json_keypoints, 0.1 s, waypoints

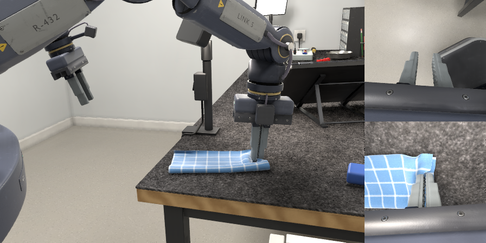R 619 -208 17, -7 4 -100, 85 -51 -8, 2. L 345 133 113, 30 -8 -95, -55 -83 -11, 21. Camera 202 -730 297, 41 86 -30, 89 -44 -5
{"right": {"points": [627.7, -213.5, 136.9, 609.6, -202.6, 18.3, 628.5, -213.9, 16.4]}, "left": {"points": [309.2, 142.0, 227.3, 334.1, 115.9, 111.0, 356.5, 149.9, 115.4]}}

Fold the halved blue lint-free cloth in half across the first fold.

{"right": {"points": [623.4, -211.2, 141.9, 604.1, -199.7, 23.4, 625.0, -212.2, 21.3]}, "left": {"points": [308.9, 142.8, 228.0, 333.6, 116.4, 111.7, 356.3, 150.9, 116.2]}}
